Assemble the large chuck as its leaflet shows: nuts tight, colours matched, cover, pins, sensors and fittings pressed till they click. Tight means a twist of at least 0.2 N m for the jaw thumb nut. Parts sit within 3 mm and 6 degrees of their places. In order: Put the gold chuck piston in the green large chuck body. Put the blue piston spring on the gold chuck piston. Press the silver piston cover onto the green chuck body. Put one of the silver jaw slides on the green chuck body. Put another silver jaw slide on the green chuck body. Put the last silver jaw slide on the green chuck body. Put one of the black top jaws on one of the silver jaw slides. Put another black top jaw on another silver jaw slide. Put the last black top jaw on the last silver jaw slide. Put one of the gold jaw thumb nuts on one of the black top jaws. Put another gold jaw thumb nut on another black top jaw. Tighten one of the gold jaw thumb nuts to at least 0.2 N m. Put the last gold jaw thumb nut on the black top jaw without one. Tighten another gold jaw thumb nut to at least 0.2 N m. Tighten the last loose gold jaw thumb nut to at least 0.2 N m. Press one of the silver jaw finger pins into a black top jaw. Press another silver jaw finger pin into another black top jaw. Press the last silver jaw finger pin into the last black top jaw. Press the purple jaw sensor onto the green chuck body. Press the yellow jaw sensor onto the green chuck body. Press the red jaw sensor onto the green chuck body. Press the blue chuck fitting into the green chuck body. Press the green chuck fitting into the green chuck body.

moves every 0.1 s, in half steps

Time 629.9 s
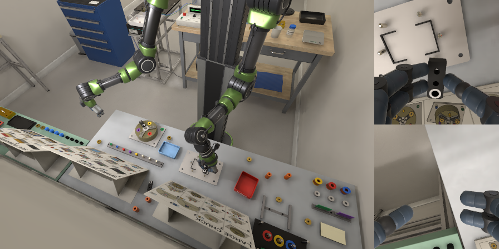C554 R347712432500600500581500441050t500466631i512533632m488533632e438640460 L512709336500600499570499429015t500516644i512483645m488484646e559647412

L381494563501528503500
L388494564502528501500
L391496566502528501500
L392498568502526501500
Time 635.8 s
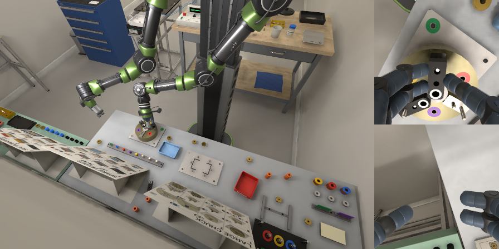C554 R347712432500600500581500441050t500466631i512533632m488533632e438641460 L436715408500600500509500400015t500516644i512484646m488485645e517635422

L504504500
L504504502
L504504502
L502504501
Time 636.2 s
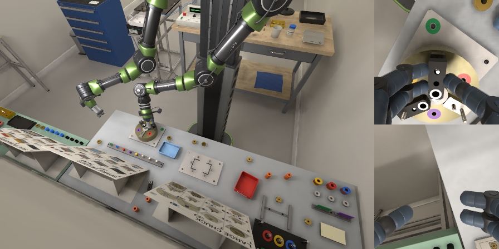C554 R347712432500600500581500441050t500466631i512533632m488533632e438641460 L436716408500600500509500400015t500516644i512484646m488485645e517635422

hold
L503504499
L504504500
L504504500
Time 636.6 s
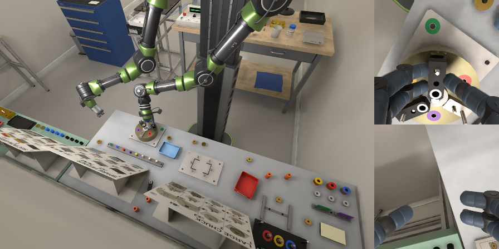C554 R347712432500600500581500441050t500466631i512533632m488533632e438641460 L436717408500600500509500400015t500516644i512484646m488485645e517634422

L504504502
L502504501
L502504501
L502504501
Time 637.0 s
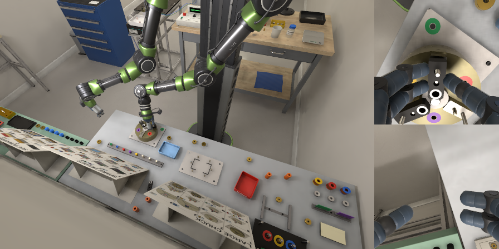C554 R347712432500600500581500441050t500466631i512533632m488533632e438641460 L436718408500600500509500400015t500516644i512484646m488485645e516634422

hold
L502502501
hold
hold
L502498501t500491497m500507498
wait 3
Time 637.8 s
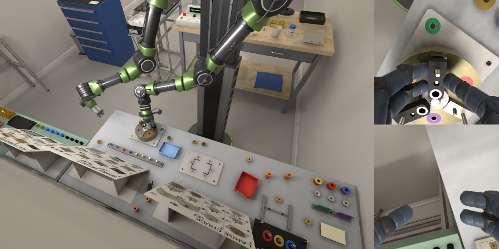C554 R347712432500600500581500441050t500466631i512533632m488533632e438641460 L436718408500600500509500400015t500516645i512484645m488484645e516634422

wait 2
L504498500t500492497i500506498
Lt500496499i500503499m500503499
L504496500t500501500i500499500m500499500
Lt500502500i500498500m500498500
L504492500t500503500i500497500m500497500
